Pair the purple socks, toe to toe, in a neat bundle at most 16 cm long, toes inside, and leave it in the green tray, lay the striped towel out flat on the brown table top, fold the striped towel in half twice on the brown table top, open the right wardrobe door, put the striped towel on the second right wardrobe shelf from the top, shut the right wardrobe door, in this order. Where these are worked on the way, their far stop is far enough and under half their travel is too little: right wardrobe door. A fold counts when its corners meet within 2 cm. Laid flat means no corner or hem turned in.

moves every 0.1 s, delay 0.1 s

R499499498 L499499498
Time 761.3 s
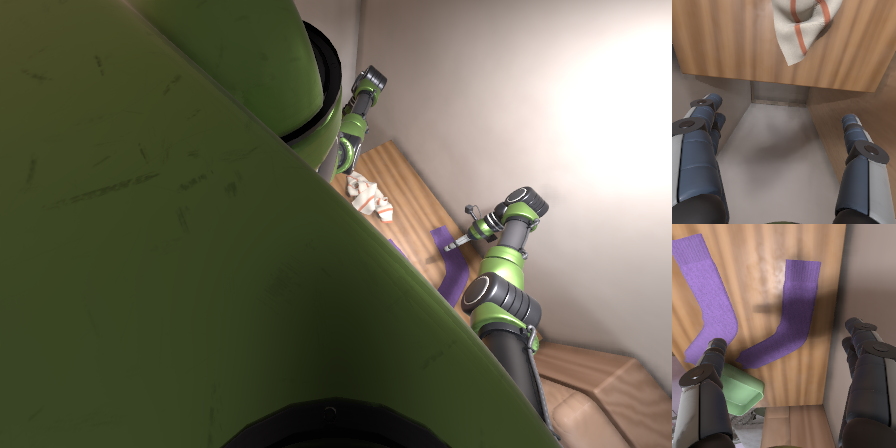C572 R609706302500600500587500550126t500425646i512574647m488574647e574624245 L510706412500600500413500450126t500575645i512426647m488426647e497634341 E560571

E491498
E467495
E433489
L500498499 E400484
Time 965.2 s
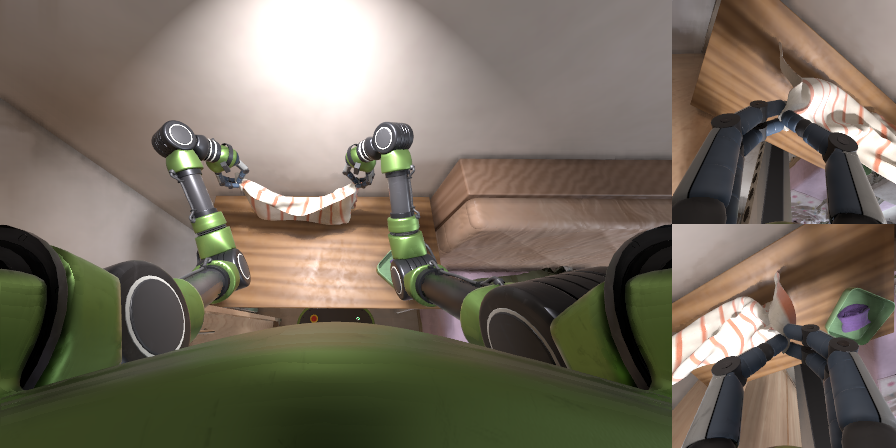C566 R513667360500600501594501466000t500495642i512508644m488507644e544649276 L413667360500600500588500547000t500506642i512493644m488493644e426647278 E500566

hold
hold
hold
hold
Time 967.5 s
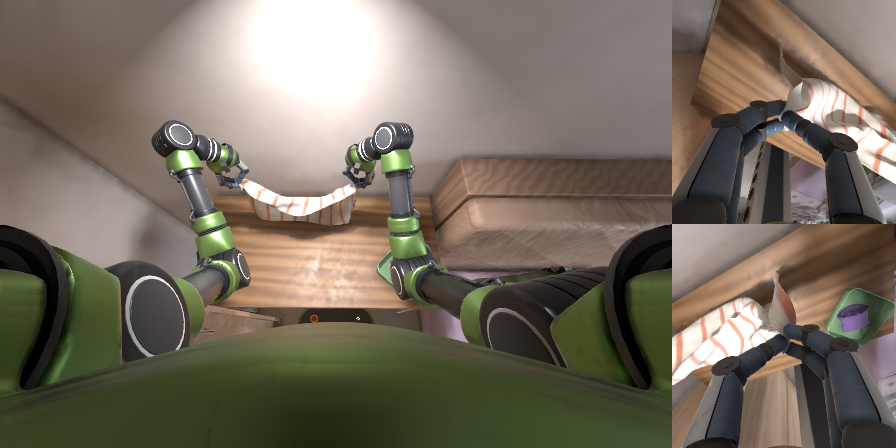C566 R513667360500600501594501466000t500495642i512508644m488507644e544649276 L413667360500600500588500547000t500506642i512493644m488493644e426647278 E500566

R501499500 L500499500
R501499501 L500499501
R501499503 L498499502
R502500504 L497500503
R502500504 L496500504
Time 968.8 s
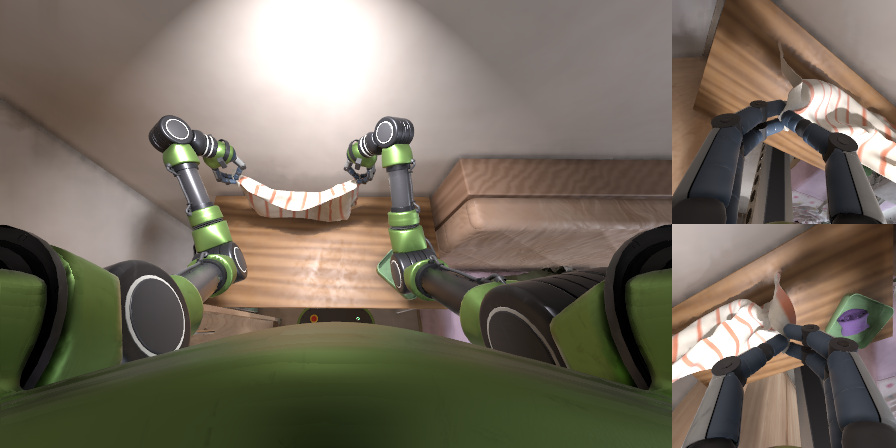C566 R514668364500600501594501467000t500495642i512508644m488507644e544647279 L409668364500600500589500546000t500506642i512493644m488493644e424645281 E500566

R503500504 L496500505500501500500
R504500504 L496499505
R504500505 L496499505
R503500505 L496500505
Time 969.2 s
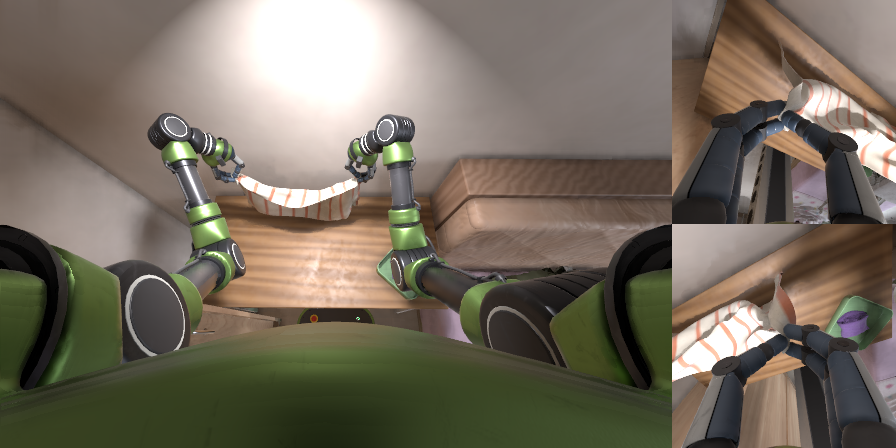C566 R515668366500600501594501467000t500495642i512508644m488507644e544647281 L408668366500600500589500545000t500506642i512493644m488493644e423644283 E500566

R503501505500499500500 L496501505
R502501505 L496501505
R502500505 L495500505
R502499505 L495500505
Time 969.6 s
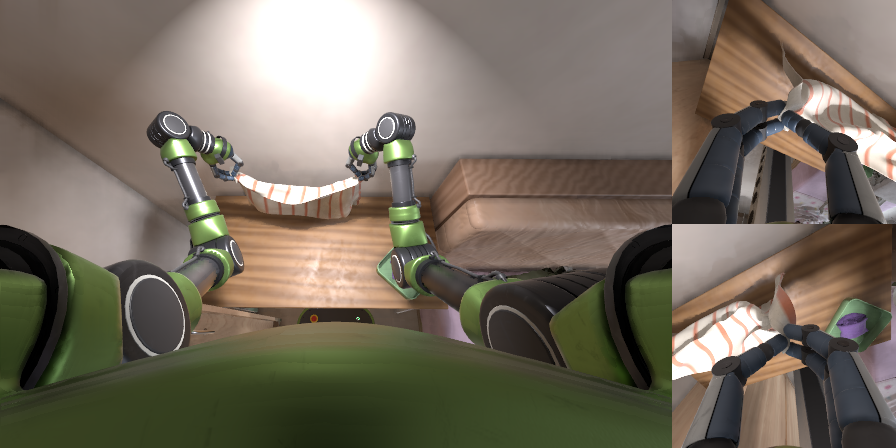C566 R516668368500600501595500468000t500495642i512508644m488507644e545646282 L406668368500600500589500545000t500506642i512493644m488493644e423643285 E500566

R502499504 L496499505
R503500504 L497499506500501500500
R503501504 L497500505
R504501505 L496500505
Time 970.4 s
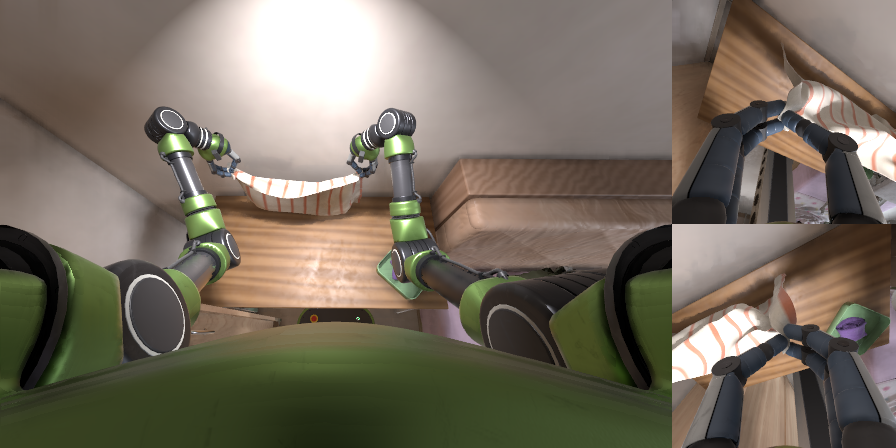C566 R517669371500600501595500469000t500495642i512508644m488507644e545645285 L403669372500600500590500544000t500506642i512493644m488494644e420641288 E500566

R502500505 L496499504500501500500
R502500504 L496499504
R502499503500500500500
R502499502
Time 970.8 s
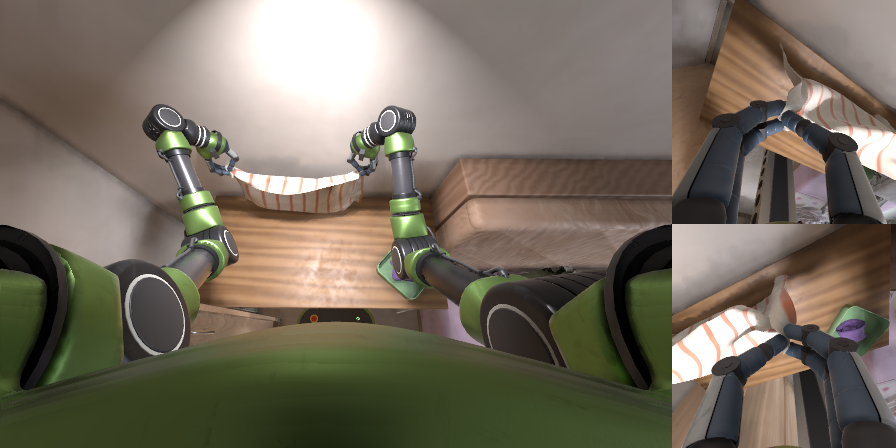C566 R517669373500600500595500469000t500495642i512508644m488507644e545644287 L402669374500600500590500544000t500506642i512493644m488494644e419640290 E500566

hold
hold
hold
hold
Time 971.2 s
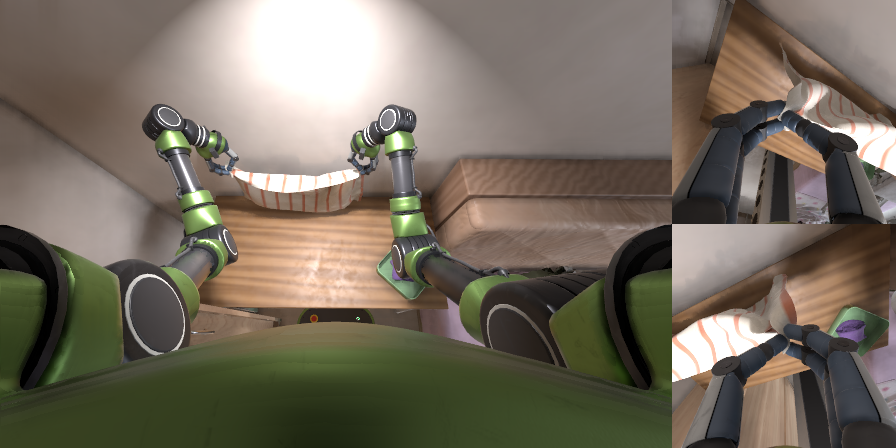C566 R517669374500600500595500469000t500495642i512508644m488507644e545644287 L401669374500600499590500544000t500506642i512493644m488494644e419639290 E500566

hold
hold
hold
hold
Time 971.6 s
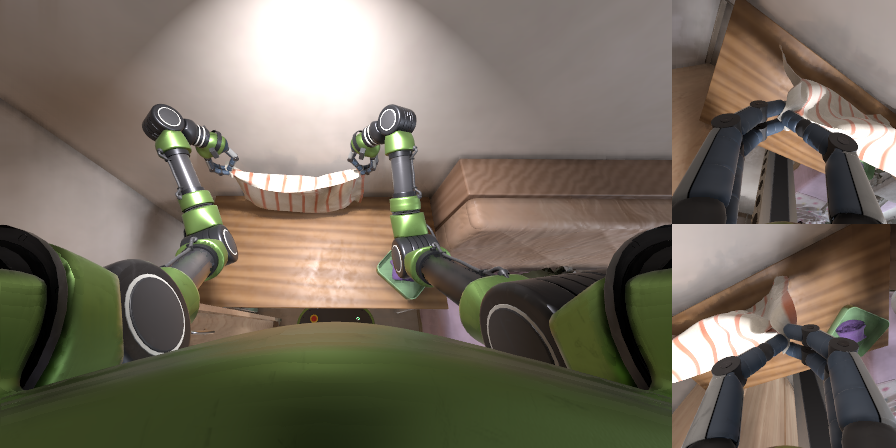C566 R517669374500600500595500469000t500495642i512508644m488507644e545644287 L401669374500600500590500544000t500506642i512493644m488494644e419639290 E500566

hold
hold
hold
hold
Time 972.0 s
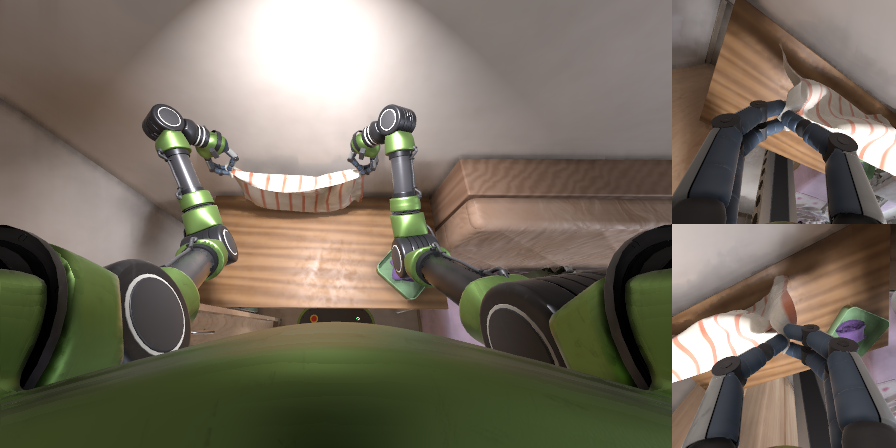C566 R517669374500600500595500469000t500495642i512508644m488507644e545644287 L401669374500600500590500544000t500506642i512493644m488494644e419639290 E500566

R501499498 L501499498
R501499497 L501499497 B502500500
R501499494 L501499494 B504500500
R501500493 L501499492 B506500500
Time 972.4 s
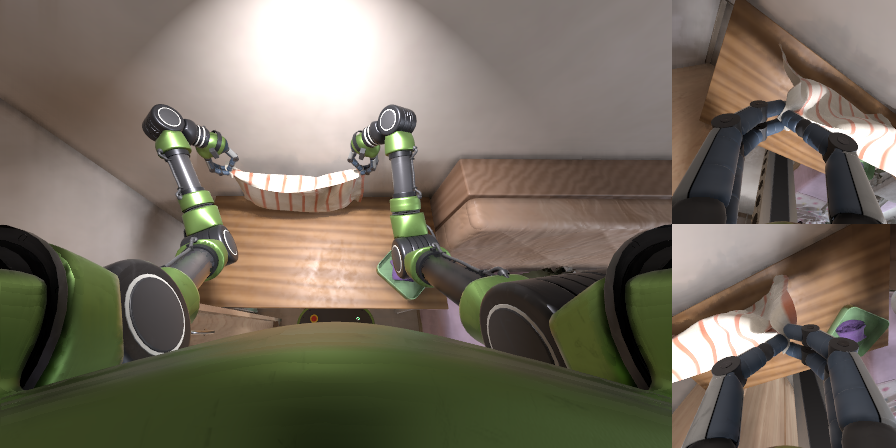C566 R517669374500600500595500469000t500495642i512508644m488507644e545644288 L401669374500600500590500544000t500506642i512493644m488494644e419640290 E500566

R501500491 L501500490 B507500500
R501500488 L501499488 B509500500
R501499484 L501499485 B511500501
R501499482 L501498483 B513500501
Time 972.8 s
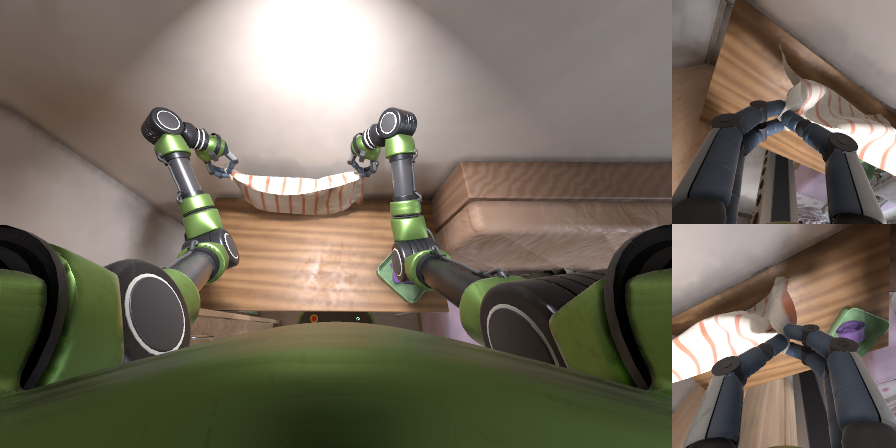C566 R517669371500600500595500469000t500495642i512508644m488507644e545645285 L401669371500600500590500544000t500506642i512493644m488494644e420641288 E500566

R501499481 L501499481 B515500500
R501500480 L500499480 B515500500
R501500479 L501499479 B516500500
R501499478 L501499478 B516500501
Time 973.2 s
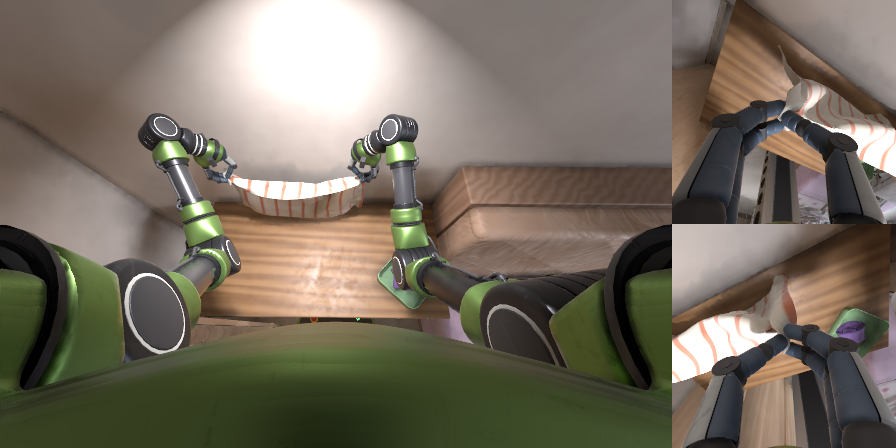C566 R517669365500600501595500469000t500495642i512508644m488507644e545647280 L401669365500600500590500544000t500506642i512493644m488494644e421643284 E500566

R501499477 L501499477 B516500501
R500499477499500500500 L501499477 B516500501
R500499477 L500499477 B516500500
R501499478 L501499479 B515500500
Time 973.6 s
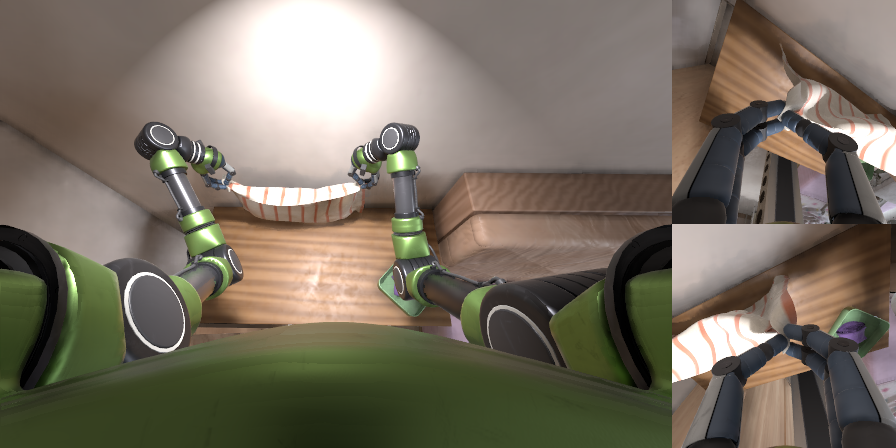C566 R517669359500600500595500469000t500495642i512508644m488507644e546649275 L401669359500600500590500544000t500506642i512494644m488494644e422646279 E500566

R501500480 L501499480 B513500500
R501500481 L501499481 B512500500
R501499483 L501499483 B511500500
R501499485 L501499485 B510500500
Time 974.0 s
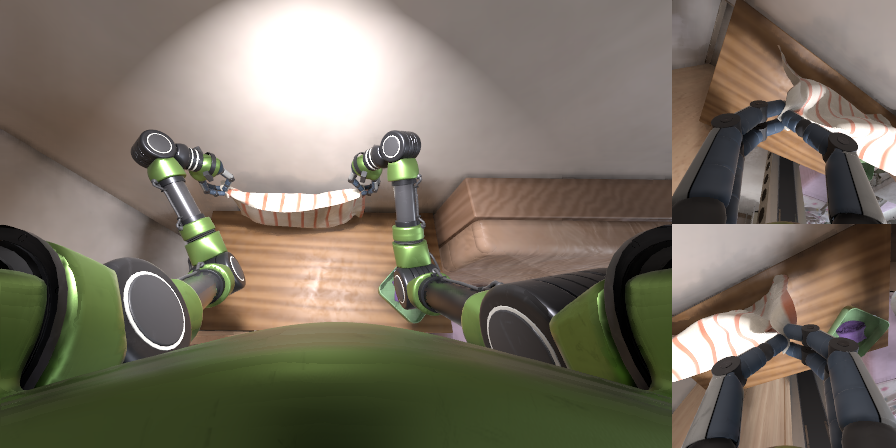C566 R517669353500600500595500469000t500495642i512508644m488507644e546651270 L401669353500600500590500544000t500506642i512494644m488494644e423648274 E500566

R501499488 L501499488 B507500501
R501500491 L501499491 B505500501
R500499493 L500499493
B501500500
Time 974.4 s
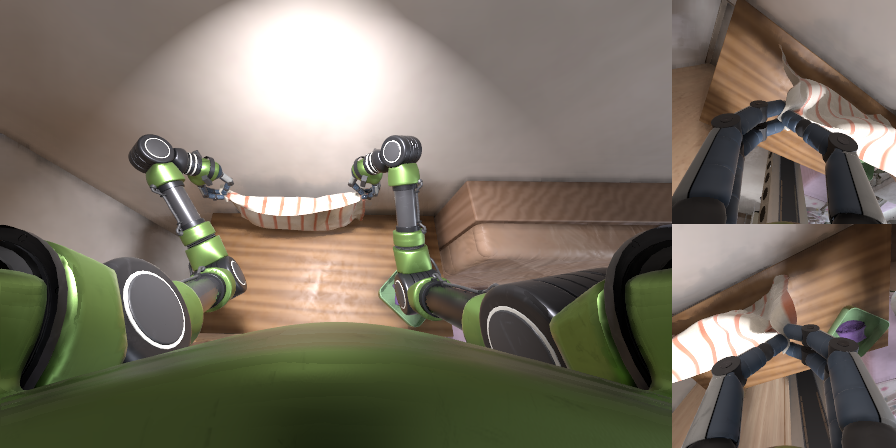C566 R517669350500600500595500469000t500495642i512508644m488507644e547652267 L401669349500600500590500544000t500506642i512494644m488494644e424649272 E500566

hold
hold
hold
hold
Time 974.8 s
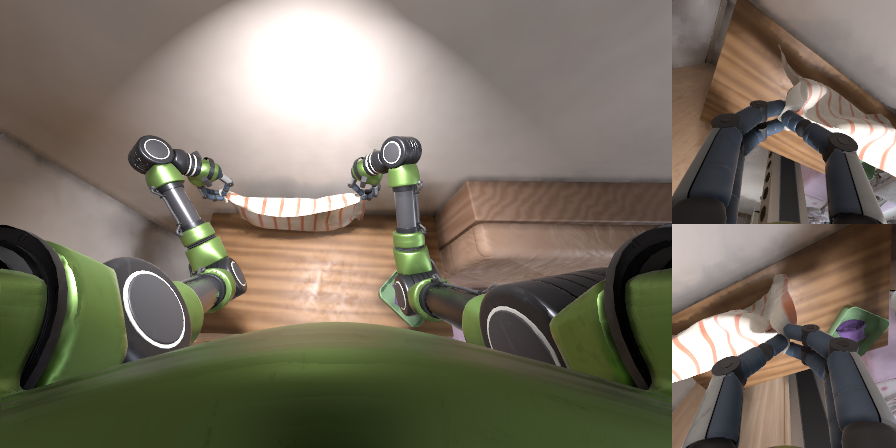C566 R517669349500600500595500469000t500495642i512508644m488507644e547652267 L401669349500600500590500544000t500506642i512494644m488494644e424649272 E500566

hold
hold
hold
hold
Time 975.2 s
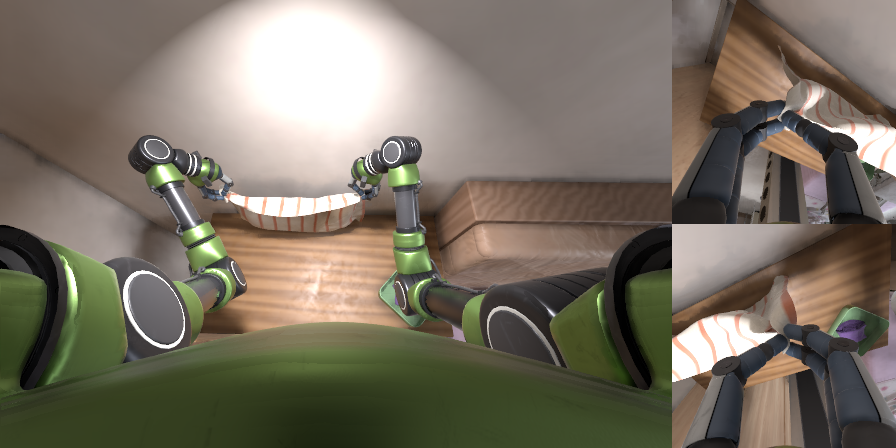C566 R517669349500600500595500469000t500495642i512508644m488507644e547652267 L401669349500600499590500544000t500506642i512494644m488494644e424649272 E500566

L500499498
R501499498500499500500 L500500499
R501500498 L499501499
R502500498500498500500 L498501500
R502501498500497500500 L497501500
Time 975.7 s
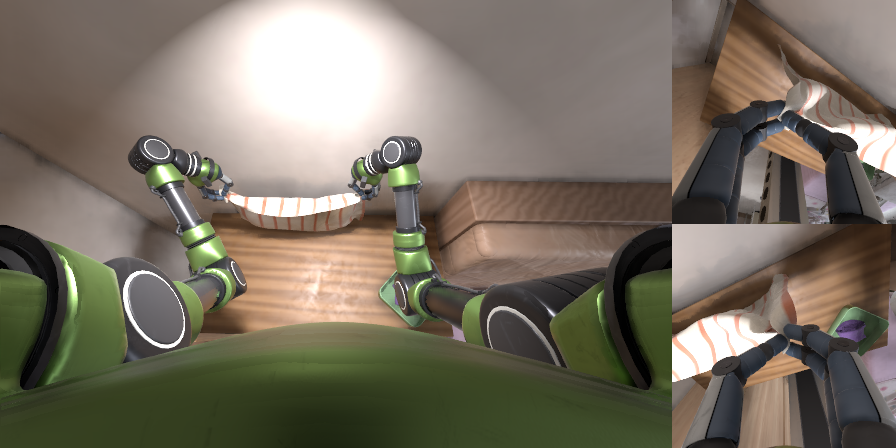C566 R517669349500600500595500469000t500495642i512508644m488507644e547652267 L401669349500600499590500544000t500506642i512494644m488494644e424649272 E500566

R502502497500497500500 L496501500
R502502497500497500500 L496501500
R502501497501497500500 L496501500
R502501497501496500500 L495501500
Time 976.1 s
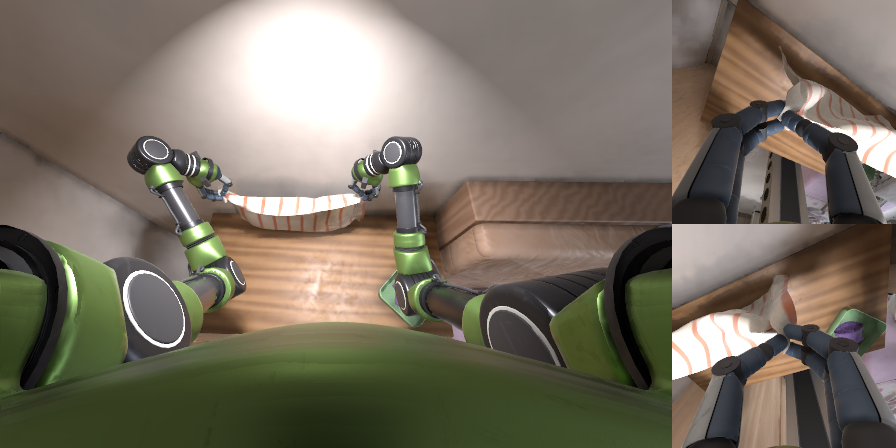C566 R518670349500600499596500472000t500495642i512508644m488507644e547652267 L400670349500600499590500544000t500506642i512494644m488494644e423649273 E500566

R502501498 L495501500
R502501498500496500500 L495501500
R502502498500496500500 L496501500
R502501498500496500500 L496501500
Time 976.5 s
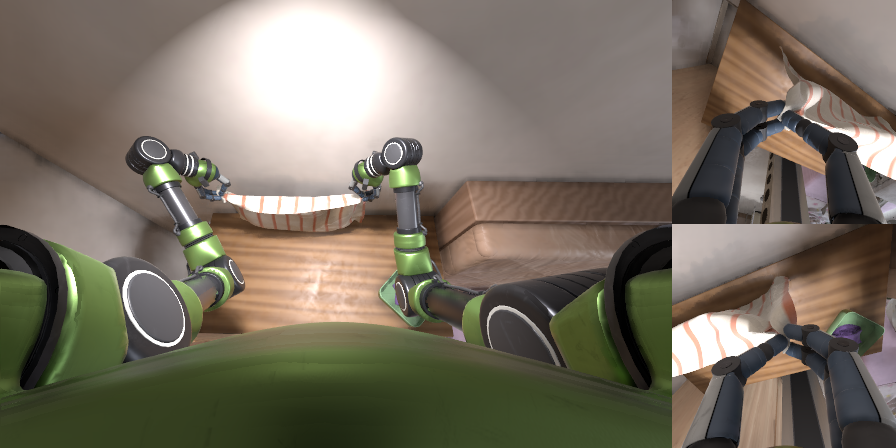C566 R518670348500600500597500476000t500495642i512508644m488507644e547652267 L398671350500600499590500544000t500506642i512494644m488494644e423648273 E500566

R503501497500497500500 L496501500
R503500497500497500500 L496501500
R502501497500497501500 L497500500
L497500499
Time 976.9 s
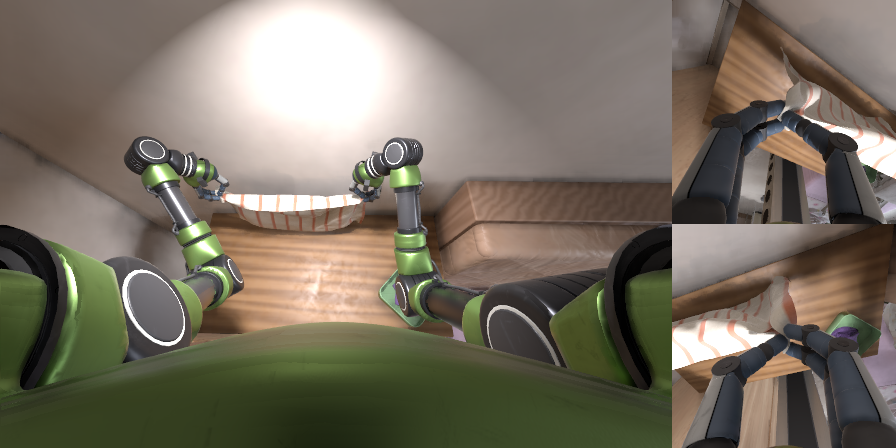C566 R518671348500600500598500479000t500495642i512508644m488507644e547652267 L397671350500600500590500544000t500506642i512494644m488494644e422648273 E500566

R502501498500498500500 L498500498
R502500498
L500500498
hold
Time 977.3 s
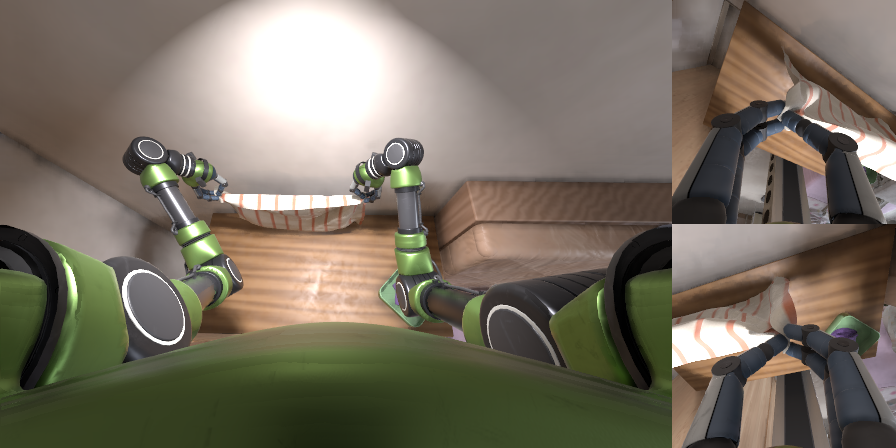C566 R519671347500600500598500482000t500495642i512508644m488507644e547652266 L396672350500600500590500544000t500506642i512494644m488494644e422648274 E500566

hold
hold
hold
hold
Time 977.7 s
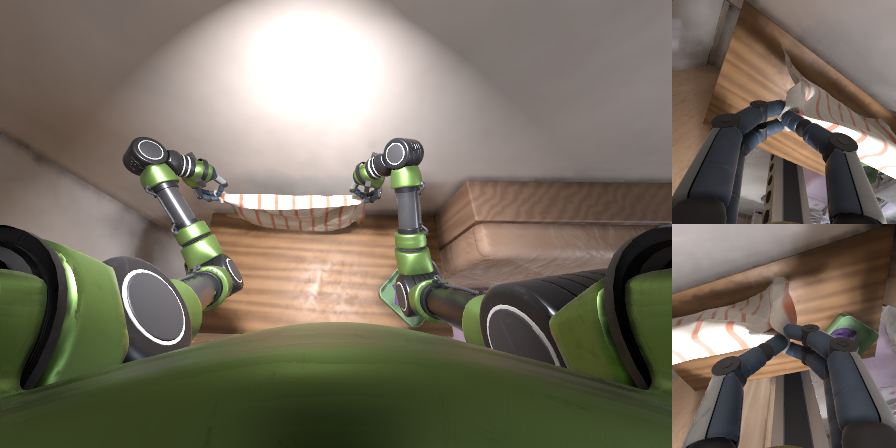C566 R519671347500600500598500482000t500495642i512508644m488507644e547652266 L395672350500600500590500544000t500506642i512494644m488494644e422648274 E500566

hold
hold
hold
hold
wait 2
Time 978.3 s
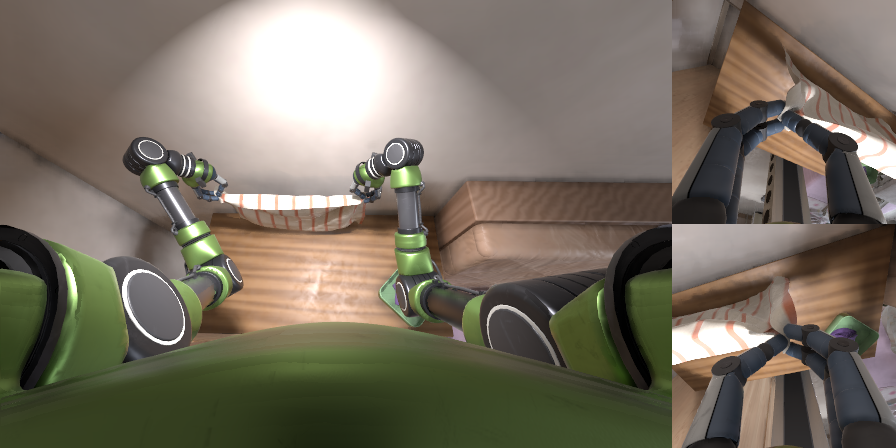C566 R519671347500600500598500482000t500495642i512508644m488507644e547652267 L395672350500600499590500544000t500506642i512494644m488494644e422648274 E500566

hold
R501499500501500500500 L501499500501501500500
R501499503503499500500 L501499504502501500500
R501499507505499500500 L501499508505501500500
R501499512508499500500 L501498513508501501500
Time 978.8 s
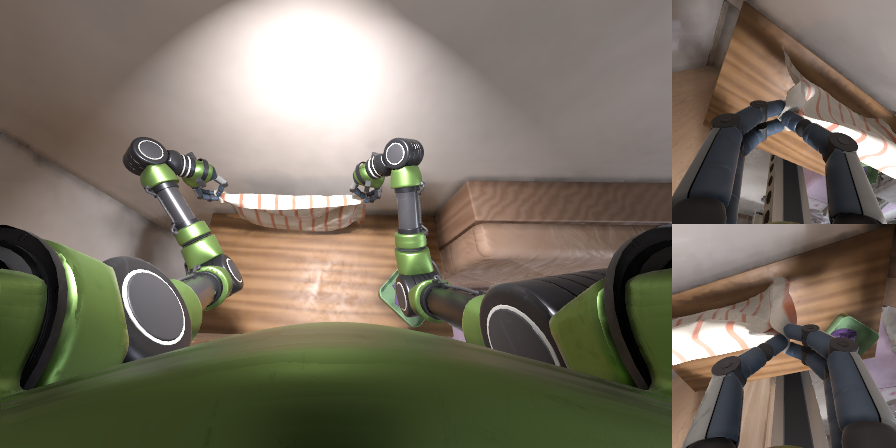C566 R519671348500600501598500482000t500495642i512508644m488507644e547652266 L395672350500600500590500543000t500506642i512494644m488494644e422648274 E500566

R501499516511499500500 L501498516511501501500
R501499517514498500500 L501498518514502501500
R500499516516498500500 L501498517516502500500
R500500512518498500500 L501498513517502500500
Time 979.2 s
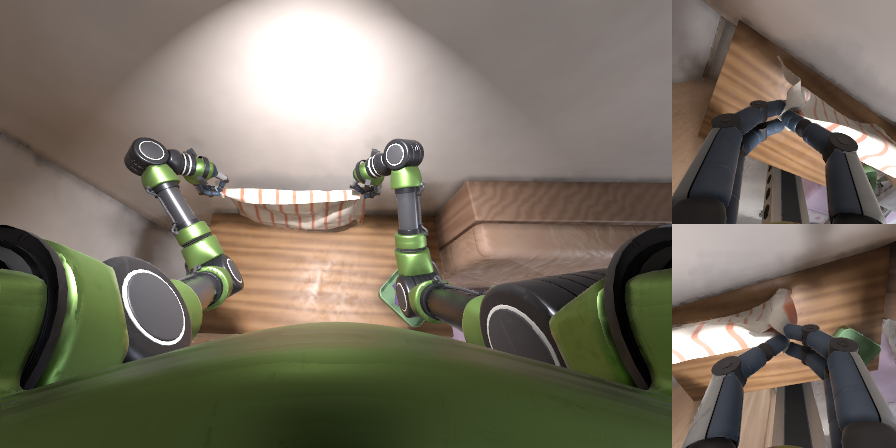C566 R519671353500599511599502484000t500495642i512508644m488507644e547652266 L396672355500599510591496542000t500506642i512494644m488494644e422648273 E500566

R501501507517498500500 L502498508517502500500
R501503500513498500500 L502500502513502501500
R501505495507498500500 L502502496
R500509488 L501506489502501501500
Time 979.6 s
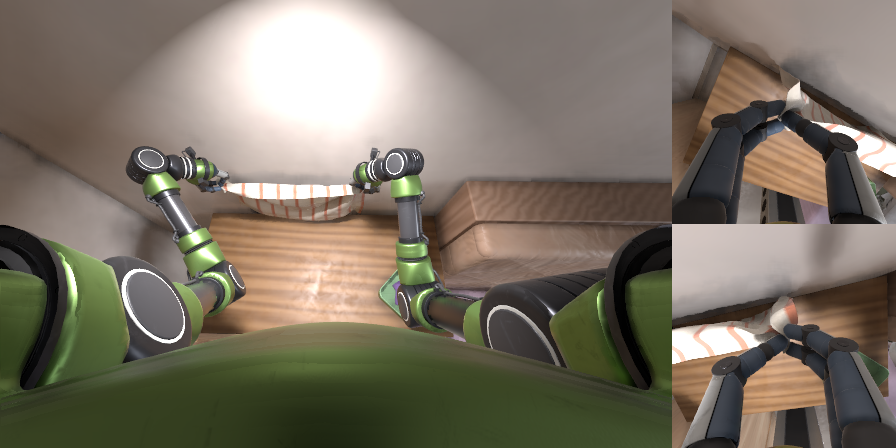C566 R519671356500596528599504486000t500495642i512508644m488507644e548653260 L396671359500596527592489538000t500506642i512494644m488494644e424650269 E500566

R500514483499499499500 L501511483499501500500
R500517476498498499500 L500515477497501500500
R501519471497498499500 L500518473497501500500
R500521468497498500500 L500520471497501500500
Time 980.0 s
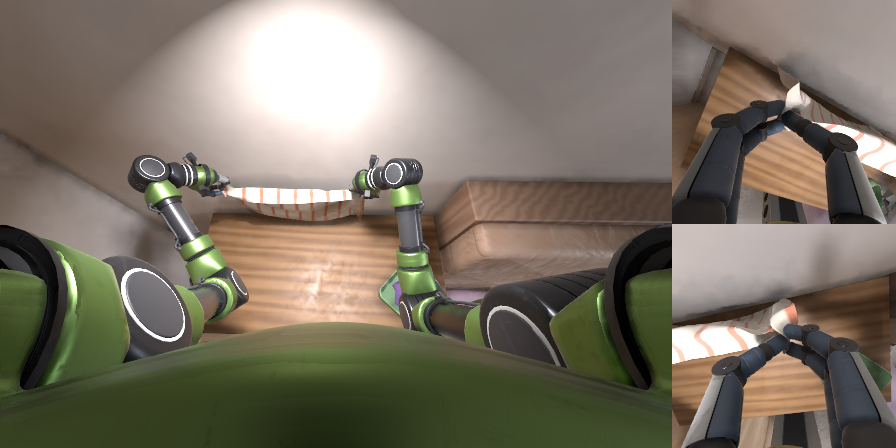C566 R518675352500596529599504488000t500495642i512508644m488507645e549654254 L396674356500596528592489537000t500506642i512494644m488494644e425651265 E500566

R500522468496499500500 L501521471497501500500
R500523470496499500500 L501520473496501500500
R501522472496499500500 L501520474496500501500
R501522473496499500500 L501519477496500501500
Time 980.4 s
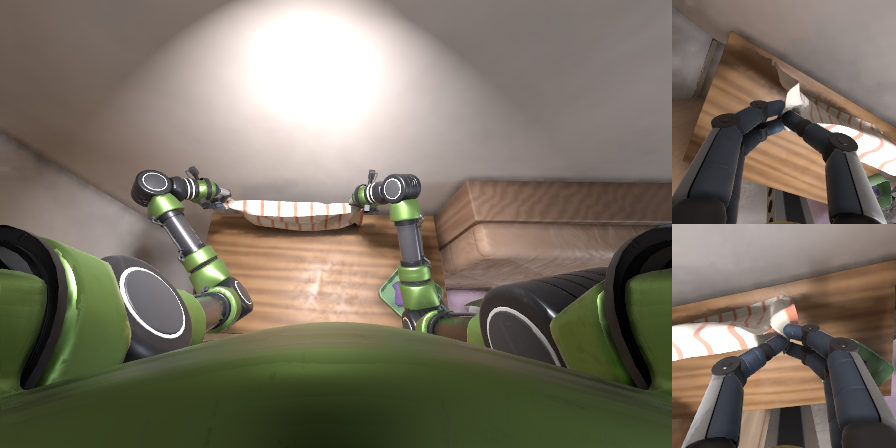C566 R518682343500597525599503489000t500495642i512508644m488507644e550655246 L396681347500597525593490537000t500506642i512494644m488494644e428653260 E500566

R501521473496499500500 L501520478496500500500
R501520473497499500500 L501521478496501500500
R501520474497499500500 L501523477
R501521475497499500500 L501523476497500500500
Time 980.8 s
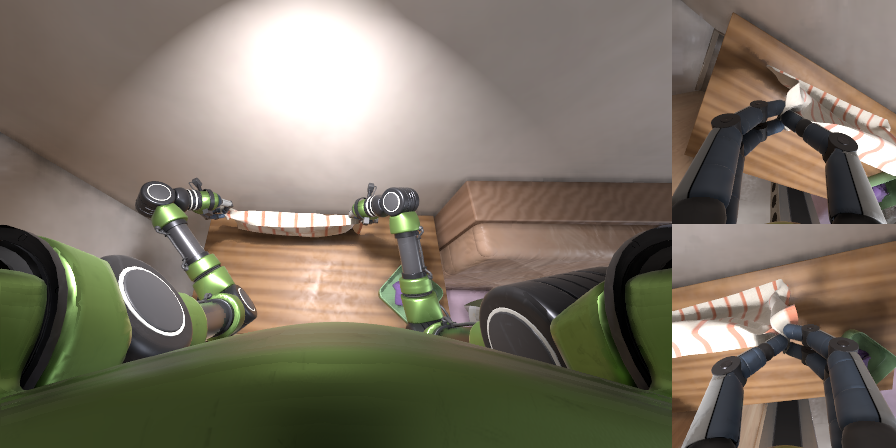C566 R518689335500598521600502490000t500495642i512508644m488507644e552655238 L396687340500598521593492537000t500506642i512494644m488494644e431654255 E500566

R501522476496499500500 L500523476497500500500
R500522477 L499523475496500500500
R500522477496499500500 L498523476496501501500
R499523476 L498523476496501501500
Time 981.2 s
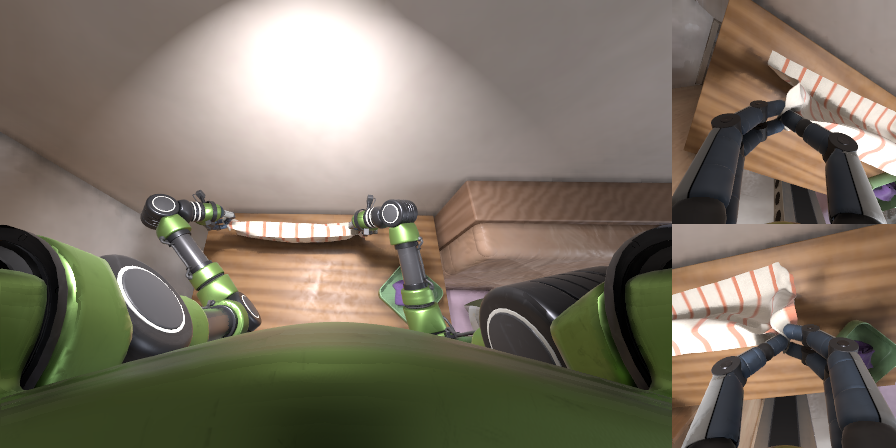C566 R518696328500598518600502491000t500495642i512508644m488507644e553654232 L396695333500599517593493537000t500506642i512494644m488494644e434654252 E500566

R499523476496499500500 L499522476496500501500
R499523475 L500522476497500500500
R499522475497499500500 L501522475497500500500
R500523474497500500500 L501522475497501500500
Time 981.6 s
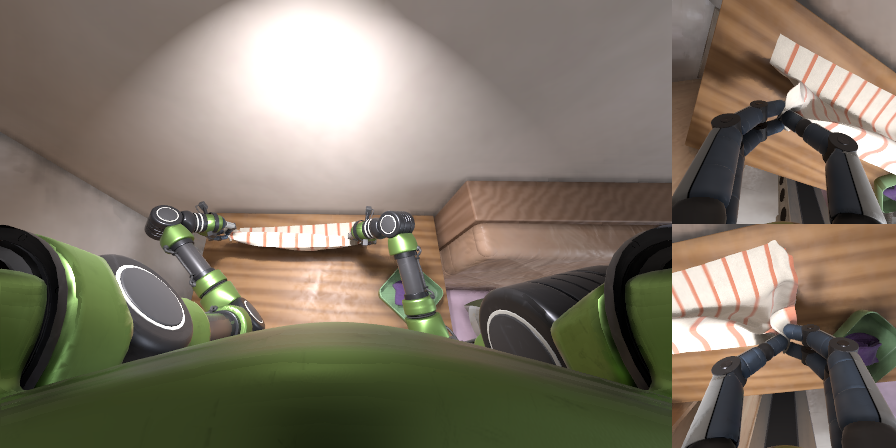C566 R518703320500599514600501492000t500495642i512508644m488507644e554653227 L395702326500599513593495536000t500506642i512494644m488494644e437655248 E500566

R501523474496499500500 L501522475496500500500
R501523473 L501522476496501500500
R501522473497499500500 L501522477
R502522474498499500500 L501522477498501501500
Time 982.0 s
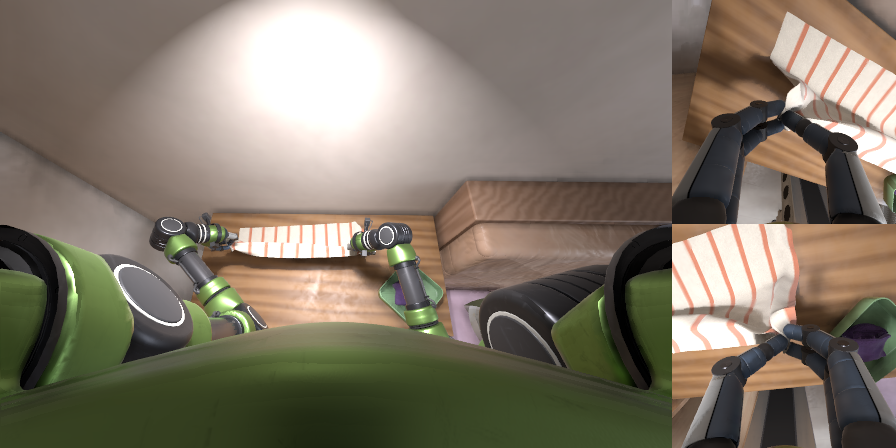C566 R518710313500599510600501493000t500495642i512508644m488507644e556652222 L395709319500600510593497536000t500506642i512494644m488494644e439655245 E500566

R502522475498499500500 L501523476498501501500
R502523475498499500500 L501523476498501501500
R502523474498498500500 L500522475498501500500
R501523474 L501521474498502500500
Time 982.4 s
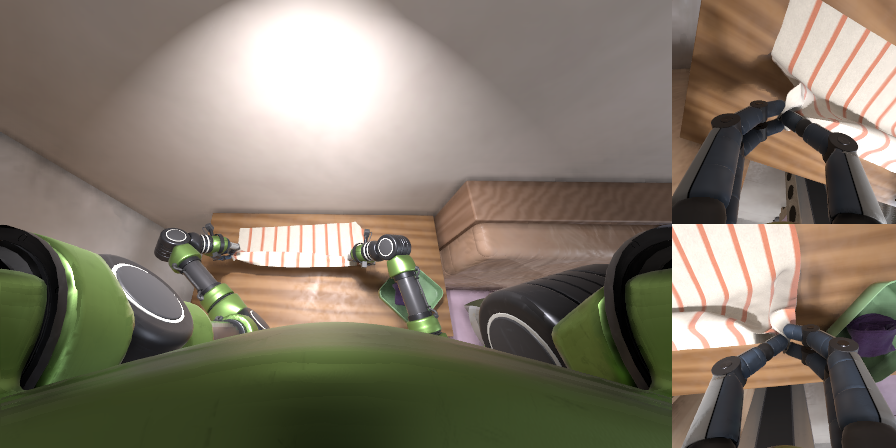C566 R518717305500600508600501494000t500495642i512508644m488507644e558650217 L395717312499600507594498535000t500506642i512494644m488494644e442655243 E500566

R501521474498498500500 L500521474498502500500
R500521475 L500521474
R500521475498499500500 L499521475498501500500
R500522475498499500500 L498521475498501500500
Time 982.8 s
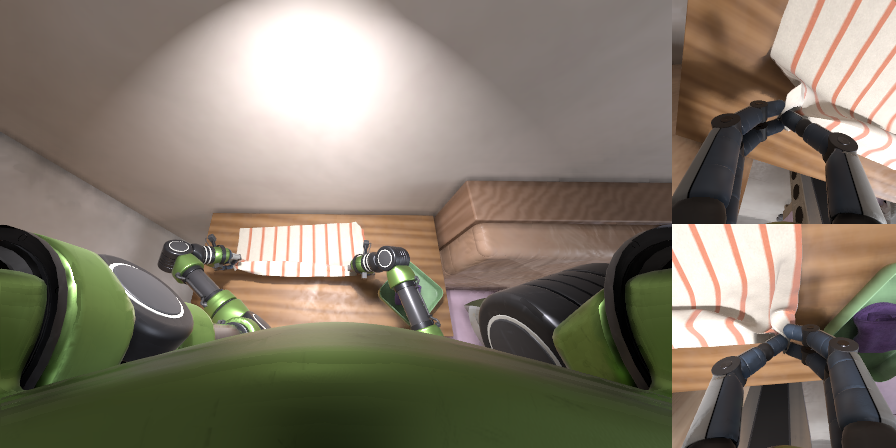C566 R518724297500600506600501496000t500495642i512508644m488507644e560649212 L395724304500600505594498533000t500506642i512494644m488494644e444655241 E500566

R501523473 L498521475498502501500
R501523474498498500500 L499521475498502500500
R501523474 L500521475498502501500
R500522474498498500500 L501522475498501500500
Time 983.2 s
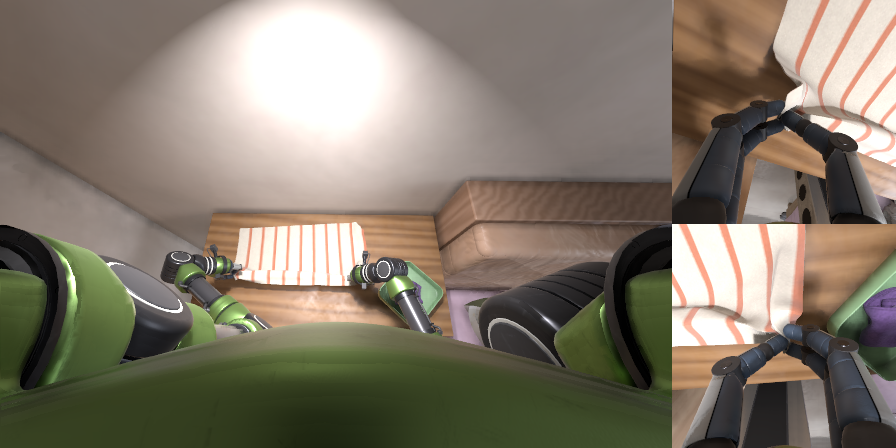C566 R518731289500600504600500497000t500495642i512508644m488507644e562647209 L394730296500600504595499532000t500506642i512494644m488494644e446655240 E500566

R500522474 L501522475498501500500
R499520475 L502521477498501500500
R500518476499499500500 L501519479498501501500
R501514480499499500500 L501515482498501501500
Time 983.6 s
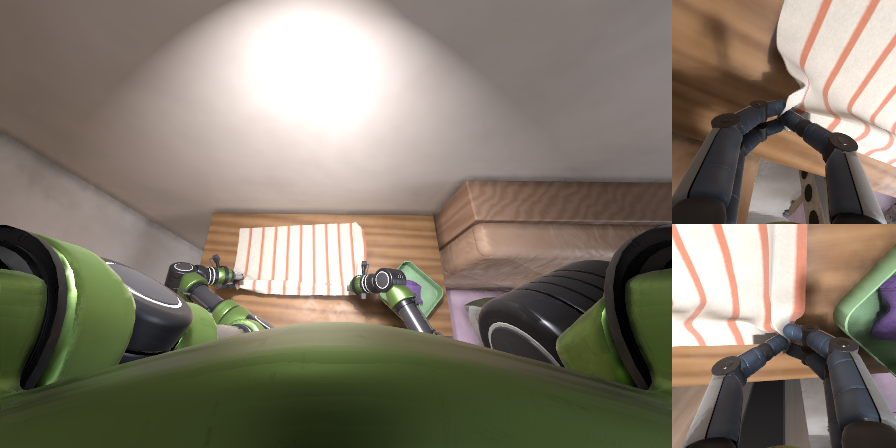C566 R518738282500600502600500499000t500495642i512508644m488507644e565646208 L395737289500600502595499531000t500506642i512494644m488494644e448654240 E500566

R501511484499499500500 L500511486
L500507491499501500500
hold
R500501498
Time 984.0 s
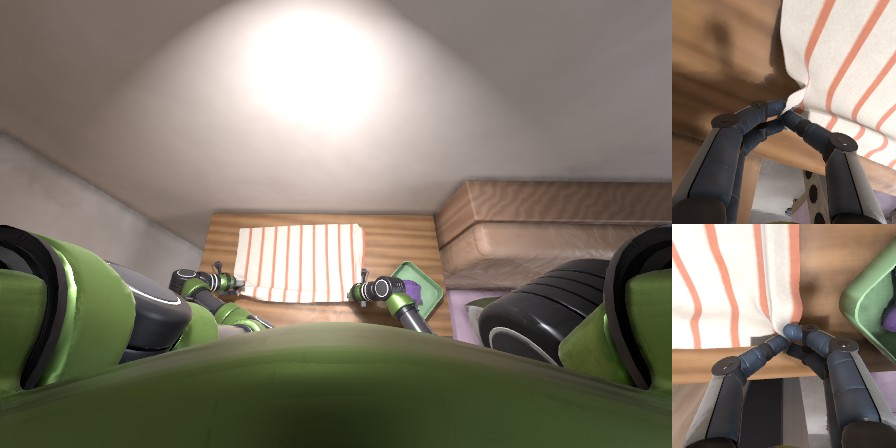C566 R518742276500600501600500499000t500495642i512508644m488507644e568645207 L395741284499600500595501530000t500506642i512494644m488494644e449654240 E500566

hold
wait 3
R500500500 L500500501
hold
hold
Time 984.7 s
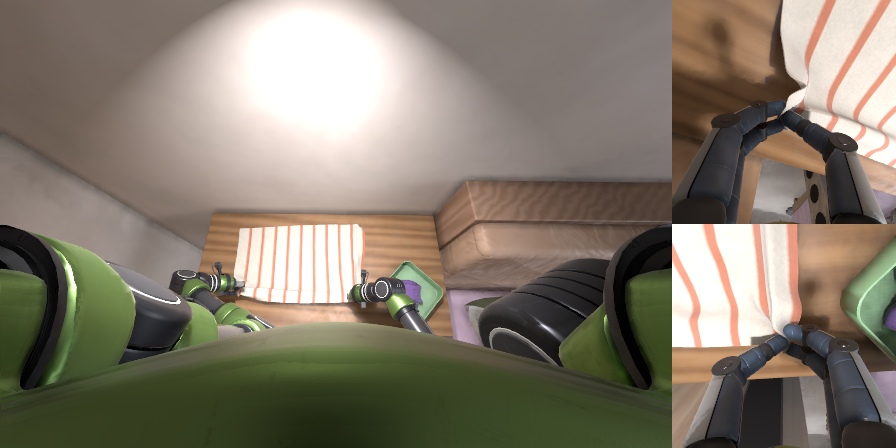C566 R518743276500600501600500500000t500495642i512508644m488507644e568645207 L395742284500600500596501529000t500506642i512494644m488494644e448654240 E500566

hold
R500500500
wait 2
R500500498 L500500498
R500500495 L500500496500499500500
R500500492 L500500493500498500500
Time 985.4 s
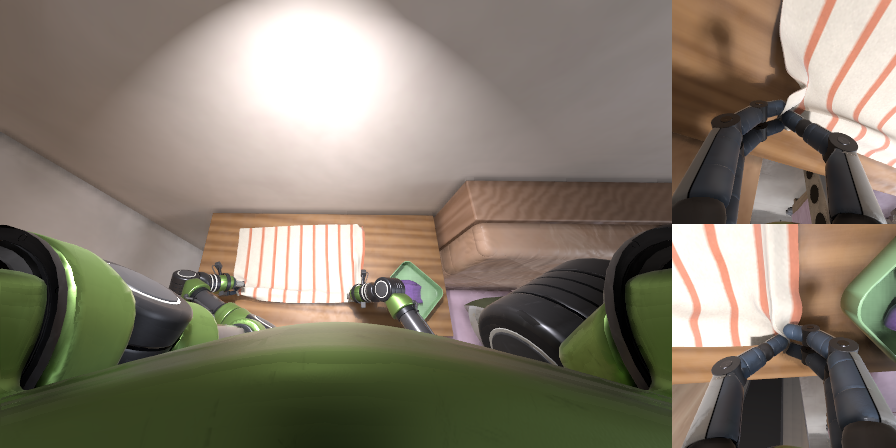C566 R518743276500600501600500500000t500495642i512508644m488507644e568645207 L395742284500600500596501529000t500506642i512494644m488494644e448654240 E500566

R500500489499500500500 L500500490
R500500486 L500501489500497500500
R500501485 L500502488500497500500
R500502485 L501503488500497500500
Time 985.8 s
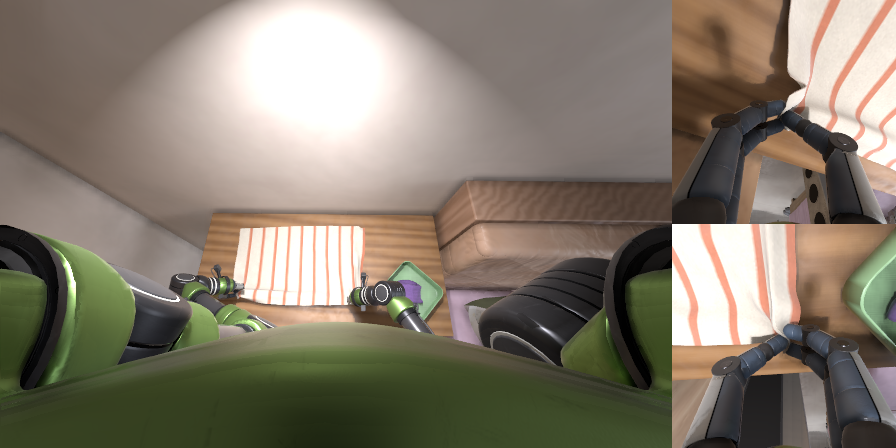C566 R518743272500600500600500500000t500495642i512508644m488507644e570644206 L394742281500600500595500532000t500506642i512494644m488494644e449654240 E500566

R500503486 L501503488
R500505486 L500505489500498500500
R500506486 L500506490500498500500
R500507487 L499507490
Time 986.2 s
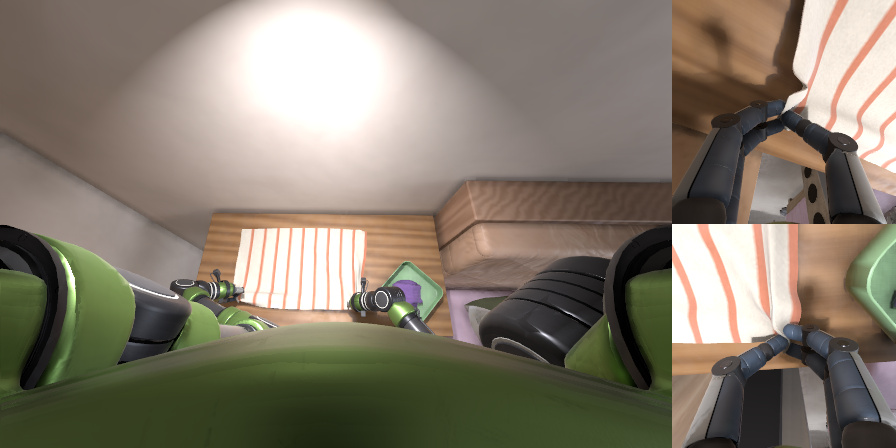C566 R518744268500600500600500500000t500495642i512508644m488507644e574643206 L395744277500600500594500534000t500506642i512494644m488494644e451654240 E500566

R500508487 L500508491500498500500
R500509488 L500509491
R500510489 L500509493
R501509491 L500508495500499500500
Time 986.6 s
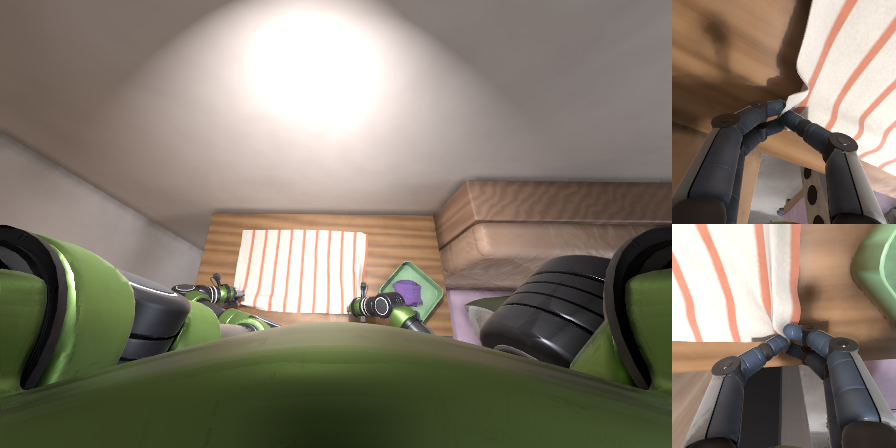C566 R518747264500600500600500500000t500495642i512508644m488507644e578642207 L394746275500600500593500536000t500506642i512494644m488494644e451654240 E500566

R500507494 L500506497
R500505496
hold
L500501499
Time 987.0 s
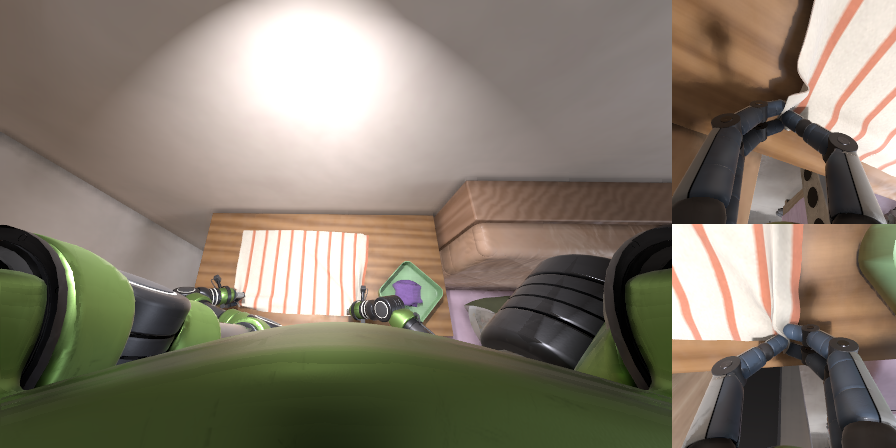C566 R518749262500600500600500500000t500495642i512508644m488507644e581642209 L394748274500600500593500537000t500506642i512494644m488494644e451654241 E500566

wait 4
L500500499
R500502499 L500500498499500500500
R500504499 L500501496498500499500
R500506498 L500503494497500499500
